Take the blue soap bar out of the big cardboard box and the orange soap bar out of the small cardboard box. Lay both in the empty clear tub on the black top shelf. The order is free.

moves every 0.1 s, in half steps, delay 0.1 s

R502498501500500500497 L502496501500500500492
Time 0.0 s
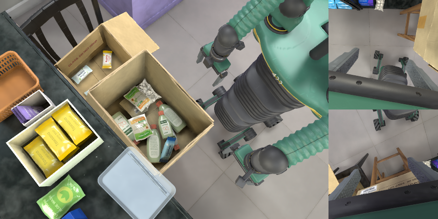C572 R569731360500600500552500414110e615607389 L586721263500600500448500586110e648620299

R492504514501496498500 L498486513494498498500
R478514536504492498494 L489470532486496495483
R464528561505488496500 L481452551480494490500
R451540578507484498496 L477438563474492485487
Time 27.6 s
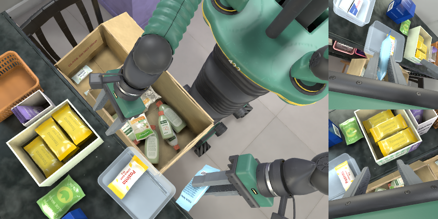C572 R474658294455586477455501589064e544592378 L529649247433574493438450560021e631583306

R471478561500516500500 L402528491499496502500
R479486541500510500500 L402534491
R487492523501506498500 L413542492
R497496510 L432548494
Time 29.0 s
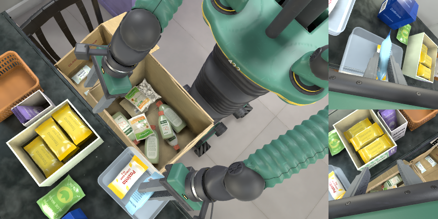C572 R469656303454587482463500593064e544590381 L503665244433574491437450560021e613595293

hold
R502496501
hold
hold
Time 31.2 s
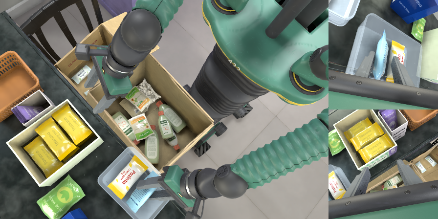C572 R469656303454587481463500593064e544590381 L504683244433574491437450560040e612600288

L536438505
L535432507
L540424510500500500500
L545414514
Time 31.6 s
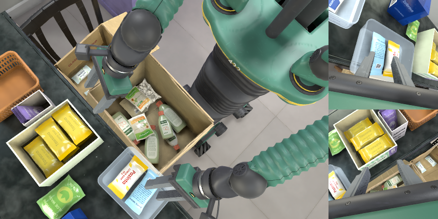C572 R469655303454587481463500593064e544590381 L511670245433573491437450559040e620592293

L548414516
L547420518
L538436513
L526454509
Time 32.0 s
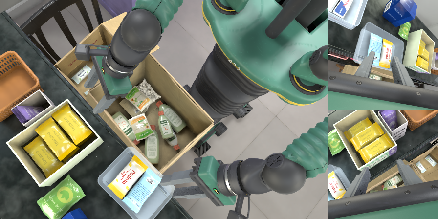C572 R469655303454587482463500593064e544590381 L520655247432573490437450559040e626586301

L514474505
hold
hold
hold
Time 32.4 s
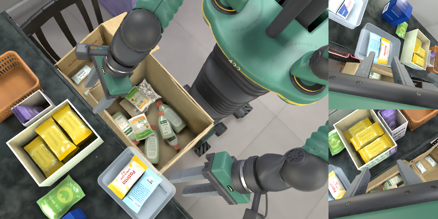C572 R469656303454587481463500593064e544591381 L523650249433573491437450559040e628584304

hold
hold
hold
hold
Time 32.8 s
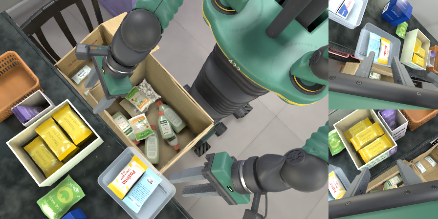C572 R469656303454587481463500593064e544590381 L523650248433573491437450559040e628584304

hold
hold
hold
hold
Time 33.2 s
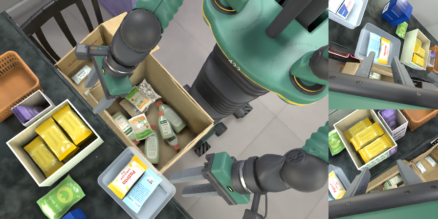C572 R469656303454587481463500593064e544590381 L523650248433573491437450559040e628584304

done
